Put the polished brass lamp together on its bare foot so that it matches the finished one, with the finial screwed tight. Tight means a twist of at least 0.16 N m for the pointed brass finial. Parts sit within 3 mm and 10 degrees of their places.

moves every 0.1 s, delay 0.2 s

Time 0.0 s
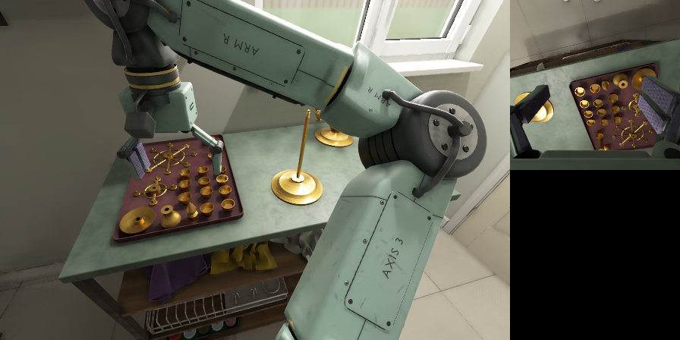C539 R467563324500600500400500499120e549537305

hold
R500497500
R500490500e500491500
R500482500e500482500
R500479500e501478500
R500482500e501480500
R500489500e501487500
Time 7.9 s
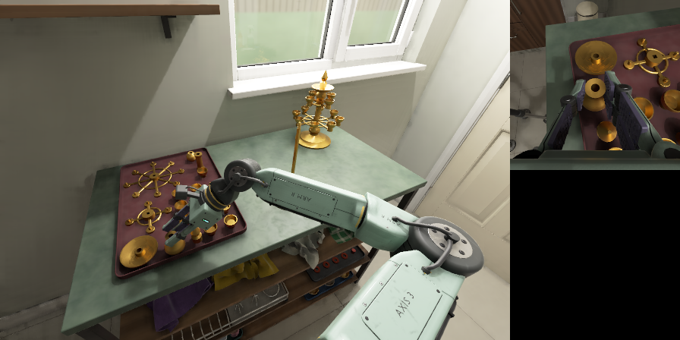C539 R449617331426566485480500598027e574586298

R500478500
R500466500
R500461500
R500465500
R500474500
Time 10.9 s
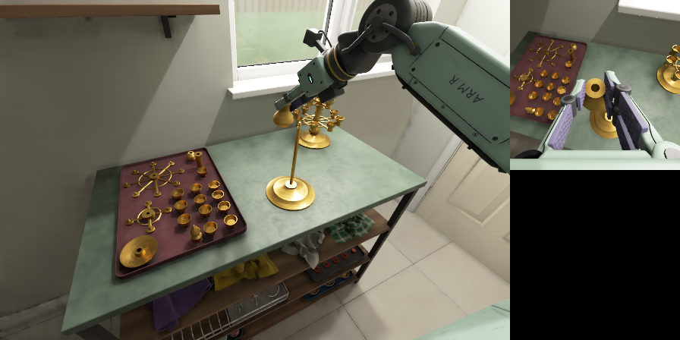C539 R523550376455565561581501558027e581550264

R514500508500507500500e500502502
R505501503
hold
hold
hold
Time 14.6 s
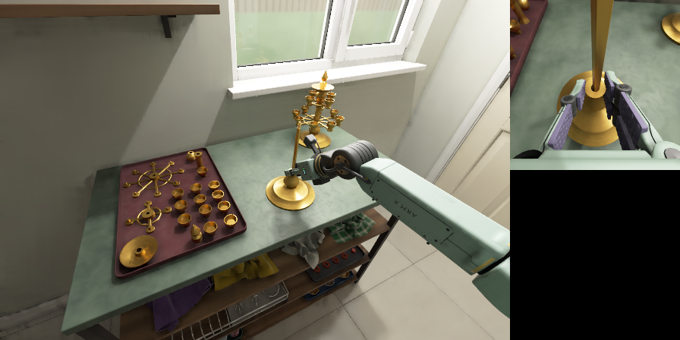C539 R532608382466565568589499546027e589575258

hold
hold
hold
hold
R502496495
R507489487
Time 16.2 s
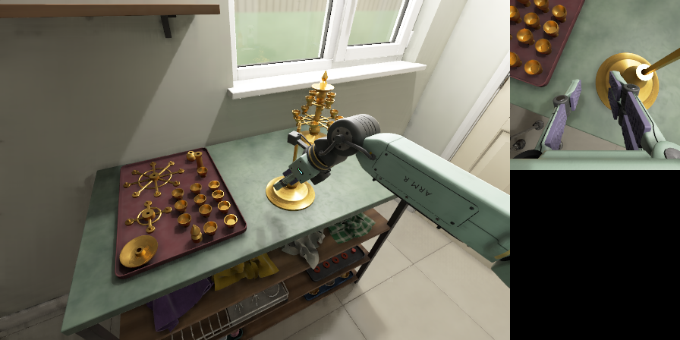C539 R519601361461584539569498573041e587564260

R446504509492477485500
R448504511494478485500e456493567
R449505514496479486500e452499562
R448506516497479486500e445497557
R448505518499480486500e441504553
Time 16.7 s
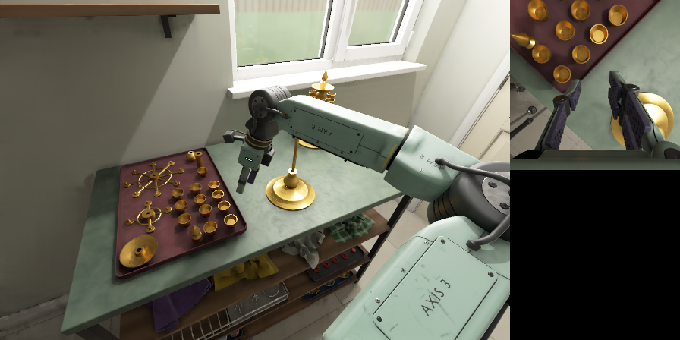C539 R491604364477597508530499595041e569554296

R450505518500481486500e439506546
R451506520501481487500
R451506521502481487500
R451506522503481487500
R450507523504481487500
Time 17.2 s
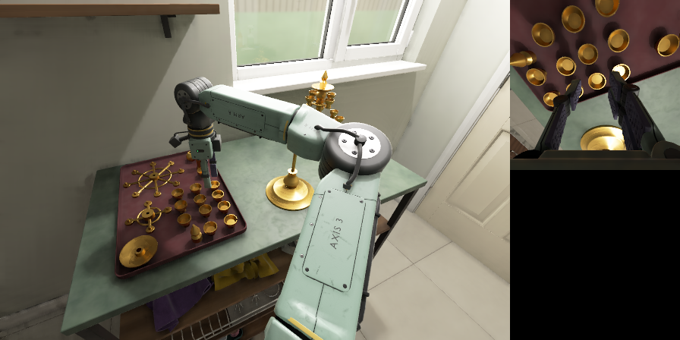C539 R463607374501600500493500600041e537555323

R451508523505481488500
R452509523506481488500
R452509525507481489500e433504500
R451510525507481489500
R452510525508481490500
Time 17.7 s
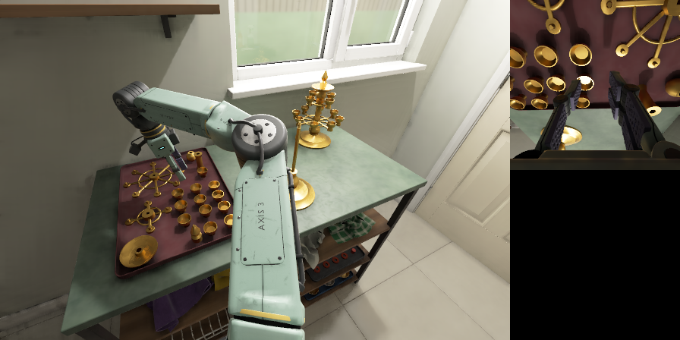C539 R438611386523597509459501591041e500556332

R453512525509482491500
R459511523509484493500
R467509518507487494500
R479506513505491496500
R491503507
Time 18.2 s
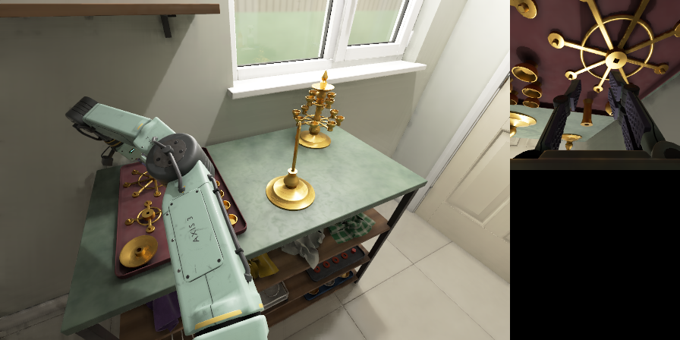C539 R413616398534589530432501574041e465563327

hold
hold
hold
hold
R500503501
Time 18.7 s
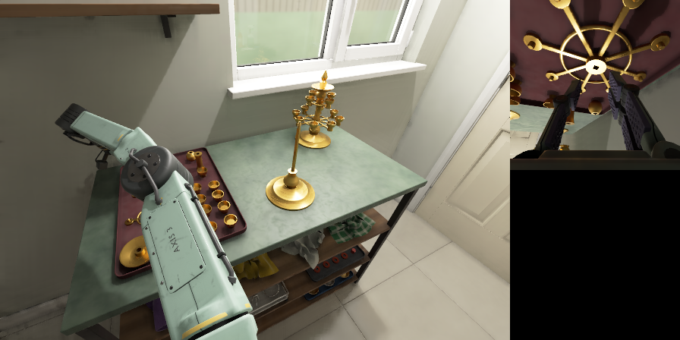C539 R407617401534587536427501568041e457567324

R500506501501499501500
R499510501
R500513501
R500515500
R500514500
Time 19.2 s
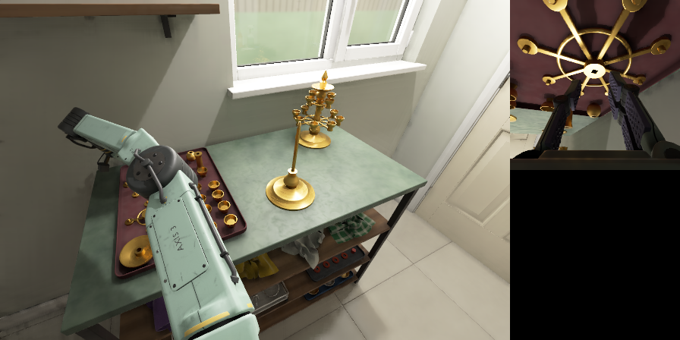C539 R407620402533587537426499567041e459567325

R500509500
hold
hold
R500501500499500500481
hold
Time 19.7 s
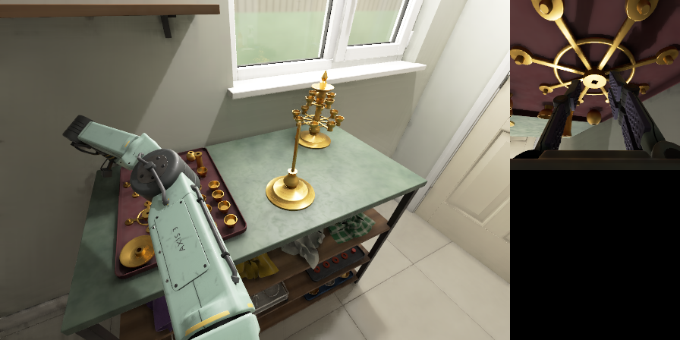C539 R407625402533587538426499568041e460569326

hold
hold
hold
hold
R500496500
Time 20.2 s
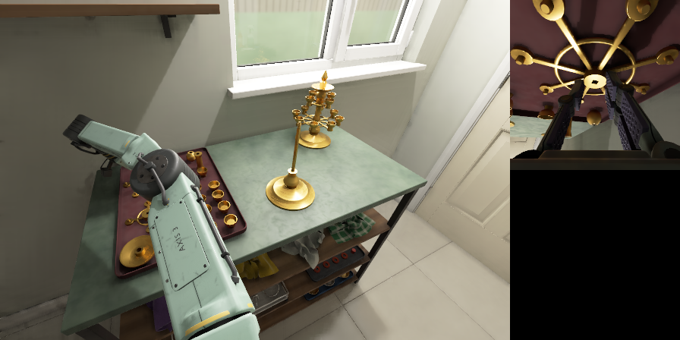C539 R407625402533587537426499568031e460569326

R500487500
R500477500
R500471499
R500470500
R500471500
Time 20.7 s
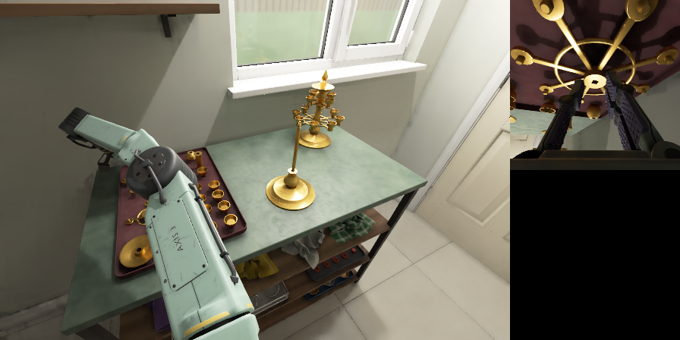C539 R407619402533587537426500567031e459568325

R500473499
R500475499
R500481500
R500491500
hold
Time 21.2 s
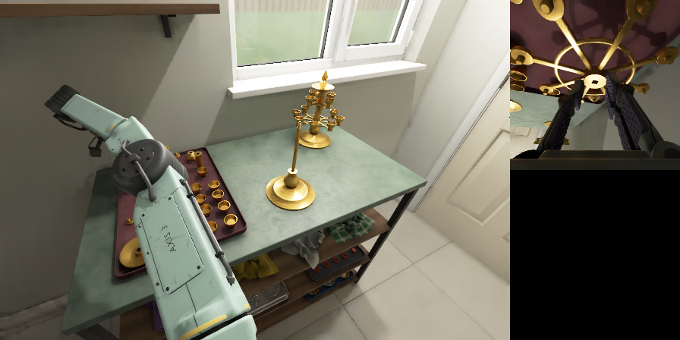C539 R407605402533587537426500567031e456562322

hold
hold
R512492498502498499500
R525485496503495498500
R539478494503493498500
R545475491502492498500
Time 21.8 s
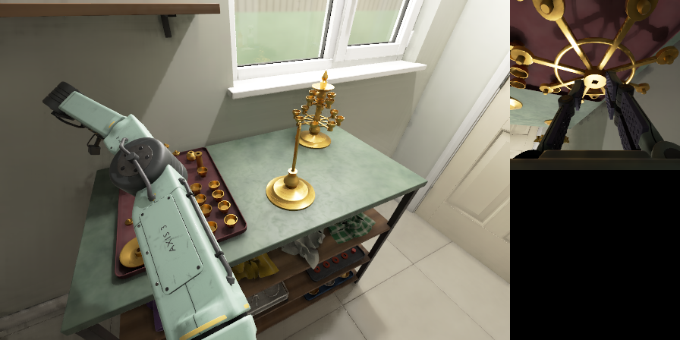C539 R409604401533586538425500567031e459560323

R549474491502492497500e565473505
R549474491502493497500e562487504
R549472493502493498500e559494502
R548471495502493498500e556499499
R548469496501494498500e551495494
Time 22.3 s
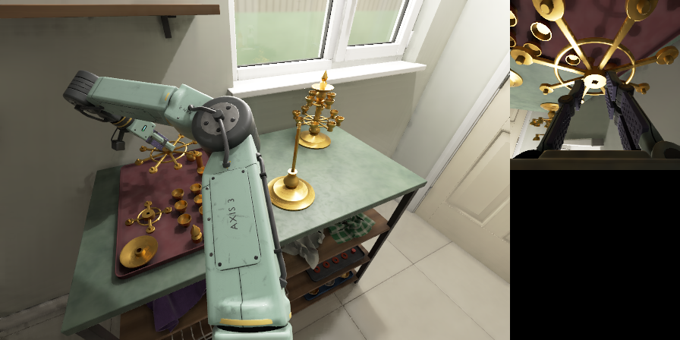C539 R431592397531582548416499555031e493546327

R548470496501494499500e548492490
R547470496501495499500e546498490
R548470497500495499500e543500488
R548471498499496500500e540496484
R549471497499497500500e538494481
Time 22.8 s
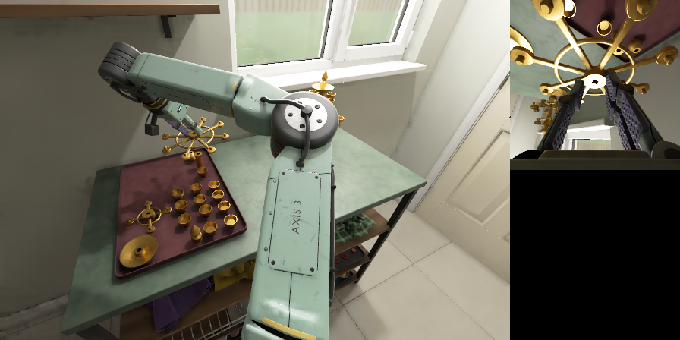C539 R456577395526580554410499544031e521544324

R548473496499497500500
R549476496499497500500
R550478496498498501500
R552480495498498501500
R552484494498498500500
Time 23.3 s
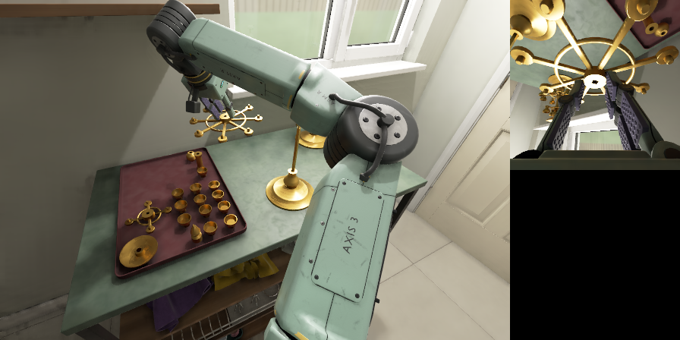C539 R482562393521581554407499537031e541542314

R554487493498499500500
R553491492497499501500e528508480
R553494491497500501500
R554498491497500501500
R552499490498500500500
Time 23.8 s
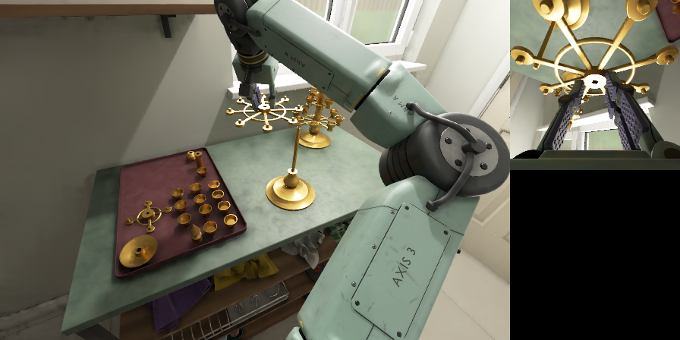C539 R510555389518584551406499534031e558544302

R543500492498500500500e518504479
R530500494498500500500e511501484
R515500497e505500492
Re502500497
hold
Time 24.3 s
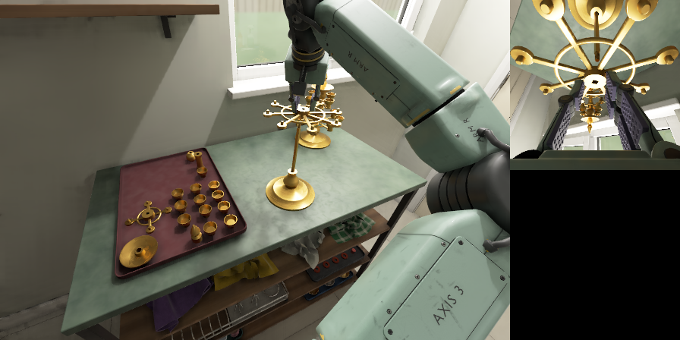C539 R535555385516587547406499533031e569547291

hold
R496501497
R491503495500500501500
R490505495
R492505496
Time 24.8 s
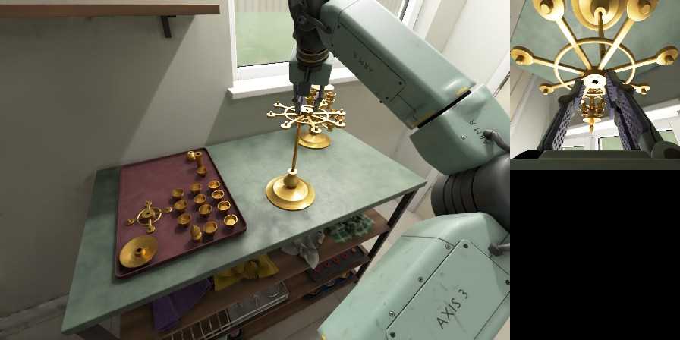C539 R535556384516587547406499534031e569547291

R495505498
R498504500
R500504501
R501504502
R500505501
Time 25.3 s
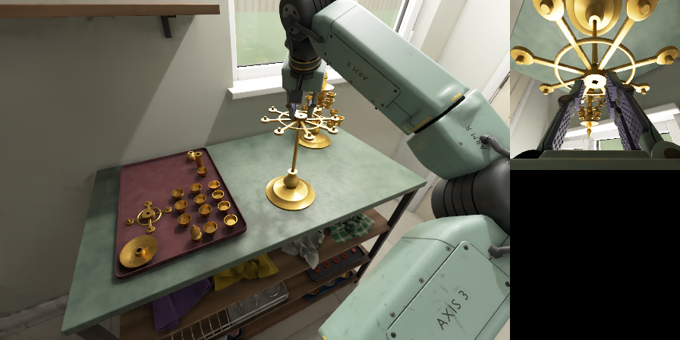C539 R532559383516587547406499534031e570548291

R500508500
hold
hold
hold
R500503500
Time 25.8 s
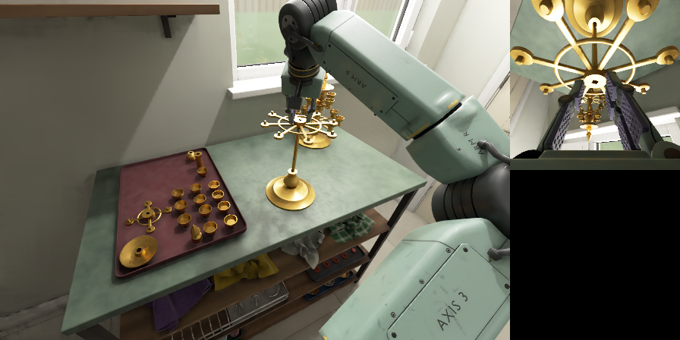C539 R531562383515587547406499533031e571550290

R500507500
R500510500
R501509500
R500505500
hold
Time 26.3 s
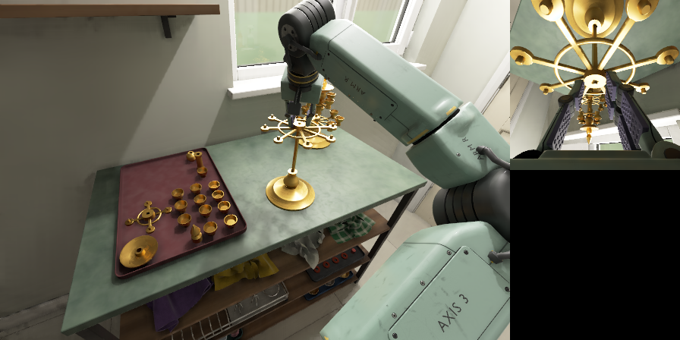C539 R531565383516587547406499534031e571551290

hold
R500510500
R500522500
R501531501
R501532501
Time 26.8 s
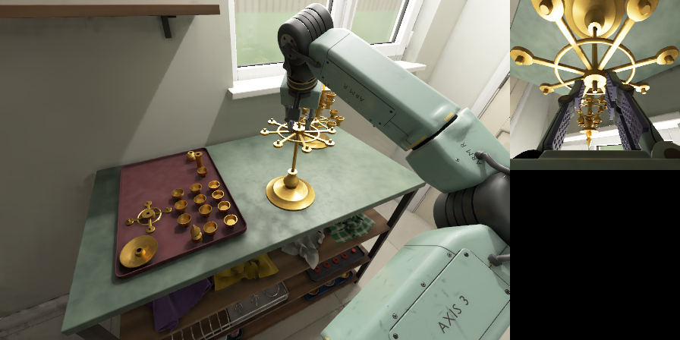C539 R531569383516587547406499534031e572553290

R500533501
R500534501
R501534501
R501533501
R500530501e505520500
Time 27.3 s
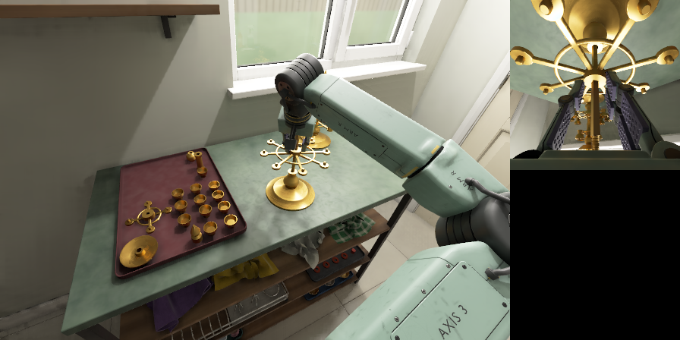C539 R531587383516587547406499534031e576561289

R500526501e504517500
R500520501
R500513501
R501506501500505500500
R500502501500510500500
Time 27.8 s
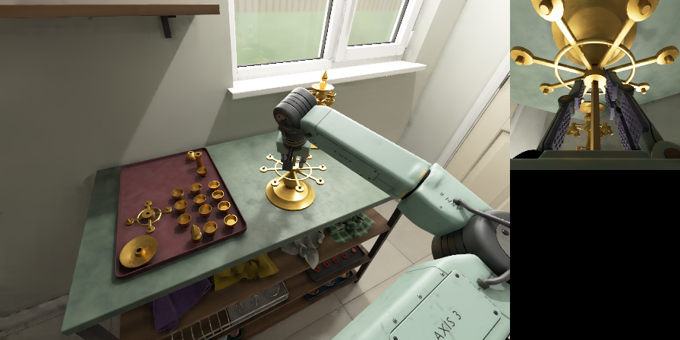C539 R531601383516587547406499534031e579570288

R500501501500512500500
R500501501500511500500
hold
hold
hold
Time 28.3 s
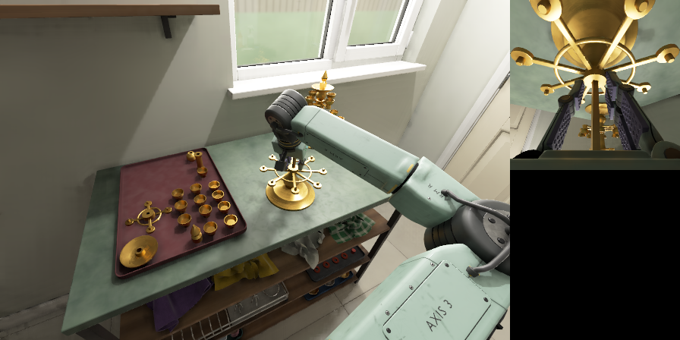C539 R531602383523587544412499548031e577568291

R500501501501493500500
R501501501500484500500
R501501501500480500500
R501501500500481500500
R500501500501488500500
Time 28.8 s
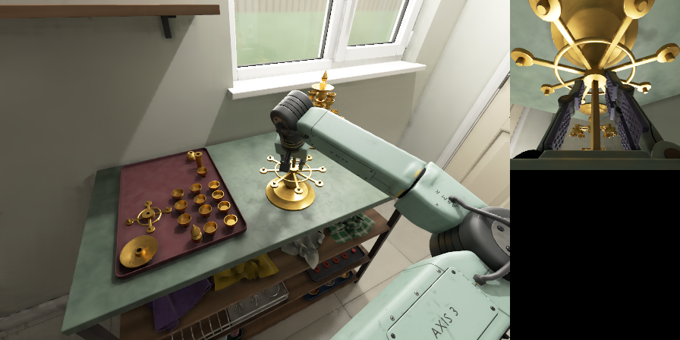C539 R532602383516587547406499535031e578569289

R500501501500495500500
hold
hold
R500501501500506500500
R500501500500512500500
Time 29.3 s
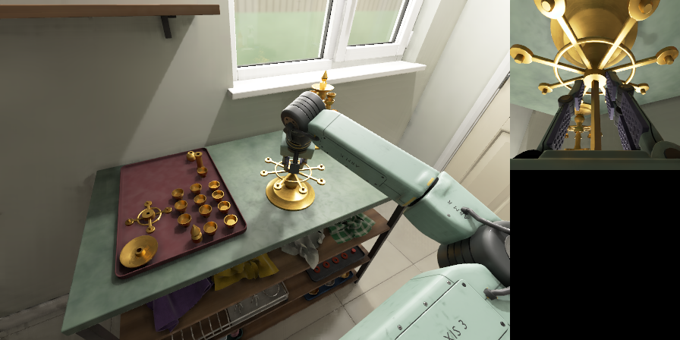C539 R532602383509587549402498522031e580572285

R500501500500510500500
hold
hold
R500501501500500500516
hold
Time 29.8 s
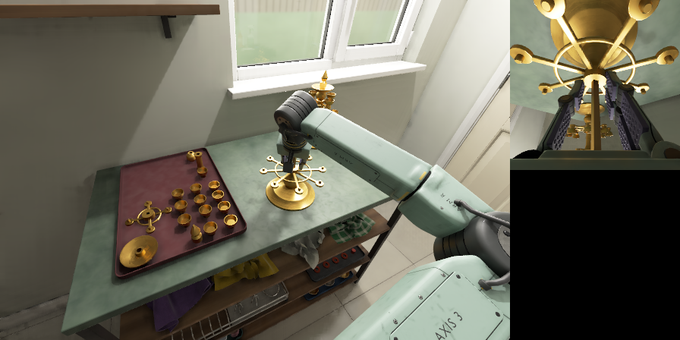C539 R532602383515587547406498533031e579570287

hold
R500501500
R500501500
hold
R500499499
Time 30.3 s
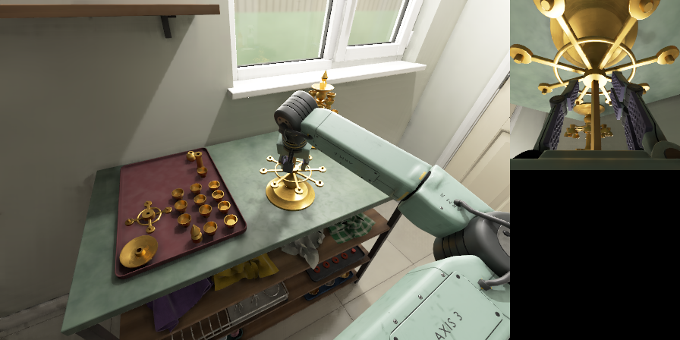C539 R532602383515587547406498533047e579570287

R498491494e500499499
R495481487
R492474478
R489473472499501500500
R485482476497507501500
R479494483494513502500
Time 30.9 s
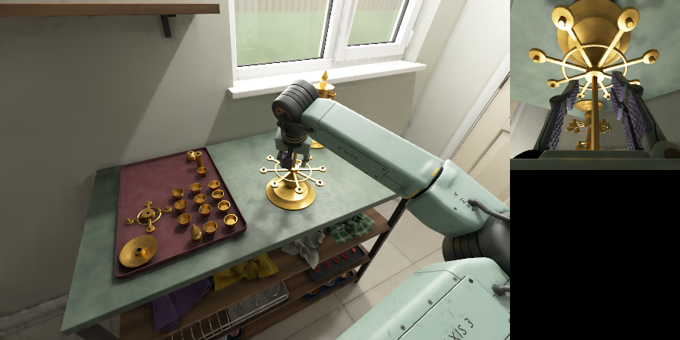C539 R529593376515587547406498533047e579567285

R469504486490521505500
R460510486487529508500
R456512486486533511500e468478534
R455512485487534512500e471480527
R454511485489535514500e477491523
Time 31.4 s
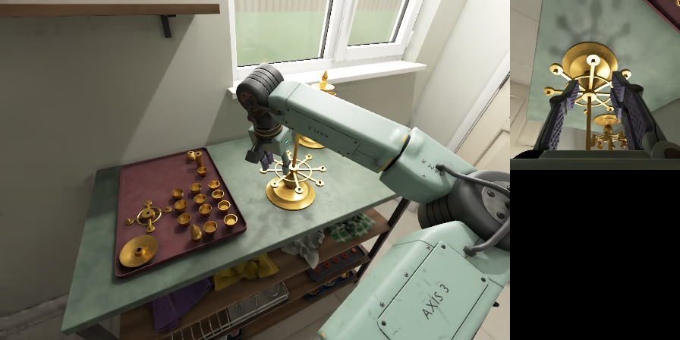C539 R511594366519595523428498569047e568555297

R455512486491534515500
R454513486493534517500
R453513486495534518500
R454512487497534518500e502518506
R454511487500533518500e505519503
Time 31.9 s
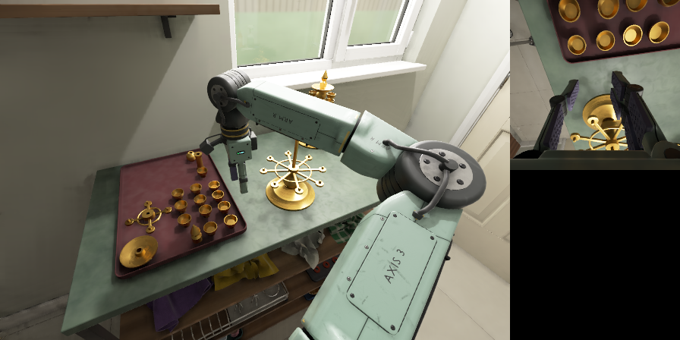C539 R486600359498600501484499599047e560555307

R455511488502533518500
R455511488504534518500
R455511488507534518500
R456510489509533517500
R463508491508527514500
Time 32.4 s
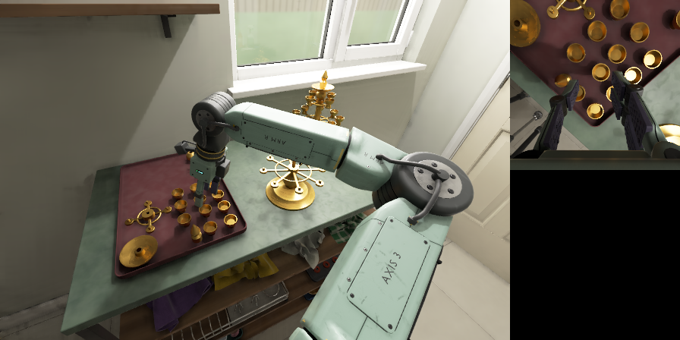C539 R464606353473596512539499592047e561560308

R473505493506519510500
R486503496504510506500
hold
hold
R500499500
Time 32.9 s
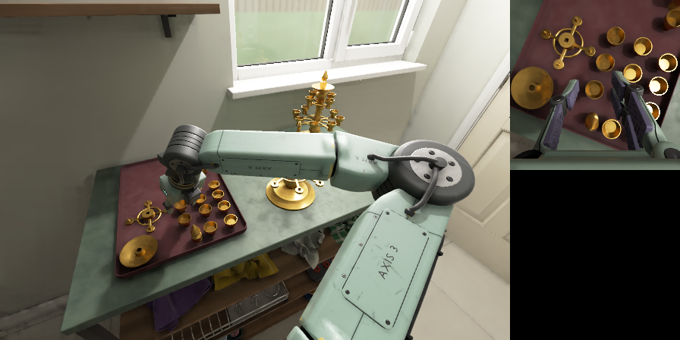C539 R450609349466588533570500572047e559555308

R499500500
R500503499
R501506499
R501513499
R500519500
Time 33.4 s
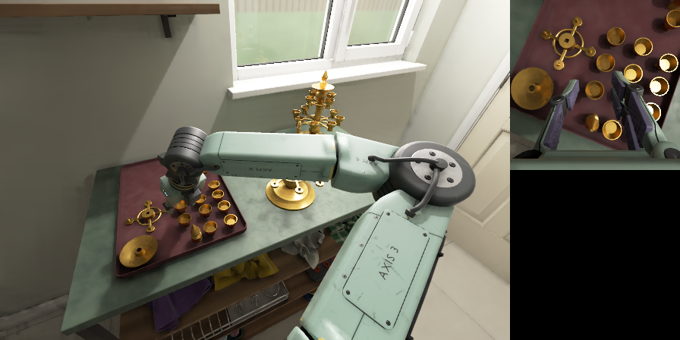C539 R450610349465588533569500572047e560556308

R500522500500501500500
R500522500
R500521500
R500520500
R500512500
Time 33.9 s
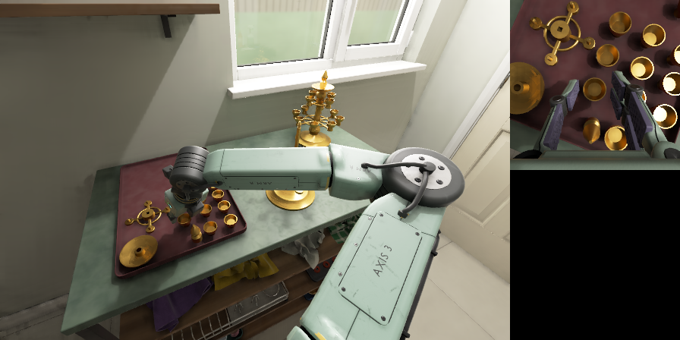C539 R450620349465588533570500571047e560559309

hold
hold
R500500500500500500480
hold
hold
hold
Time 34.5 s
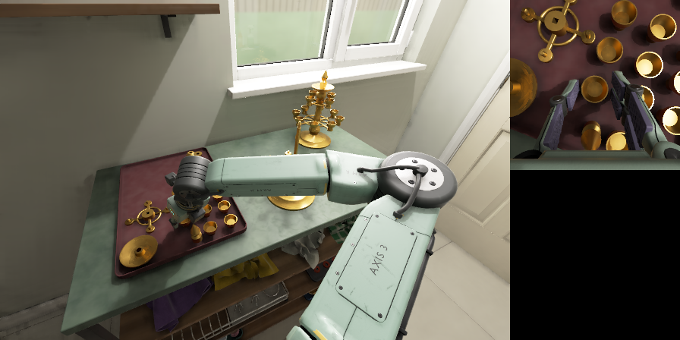C539 R450624349465588533570500572046e560561310

hold
hold
R500498500
R500489500
R500478500
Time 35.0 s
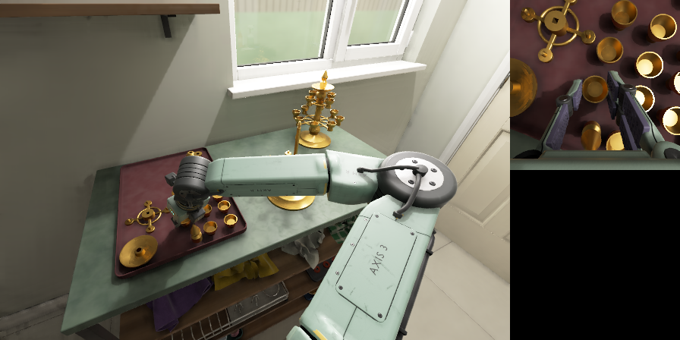C539 R450624349465588533570500572035e559561310

R500467500
R500462500
R500466500
R500475500
R500488500
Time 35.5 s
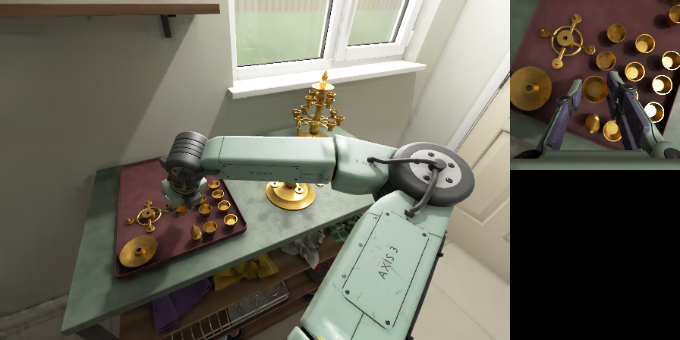C539 R450608349465588534570500571035e559555307

R500496500
hold
hold
R508498512500499499500
R517496525500498499500
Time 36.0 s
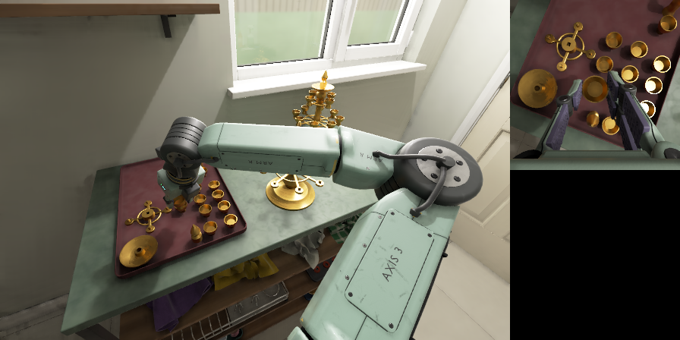C539 R450605349465588533570500572035e559553307

R526494536499497499500
R530493542499497499500
R532492545499497499500
R533492546500498499500
R534492545500498499500
